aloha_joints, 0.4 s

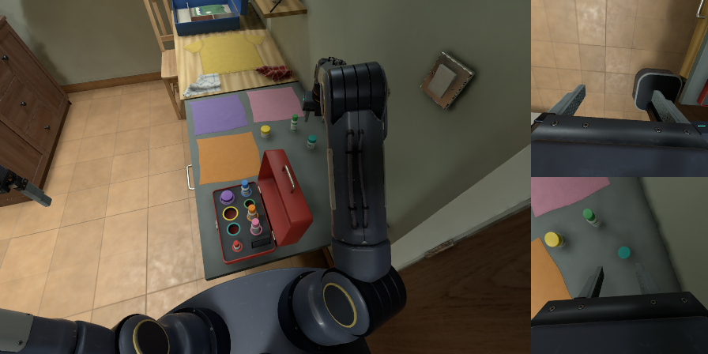R joints -9 50 -41 66 13 51 -3, 634 -369 959, 24 -9 -97, -35 -94 0, 52. L joints 21 14 -6 82 -17 75 -23, 419 459 1073, 0 0 -100, 0 -100 0, 110. Torso joints 530. Base. Head -15 55. Camera 43 -18 1533, 55 -15 -82, -26 -97 0
[0.358, 0.252, -0.105, 1.434, -0.295, 1.309, -0.402, 1.00, -0.159, 0.864, -0.717, 1.147, 0.225, 0.892, -0.052, 0.48, 0.530, 0.000, 0.000, 0.000, -0.264, 0.961]

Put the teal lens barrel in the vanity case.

[0.358, 0.251, -0.105, 1.435, -0.296, 1.309, -0.402, 1.00, -0.031, 0.988, -0.639, 1.073, 0.256, 0.812, -0.136, 0.48, 0.530, 0.000, 0.000, 0.000, -0.264, 0.961]
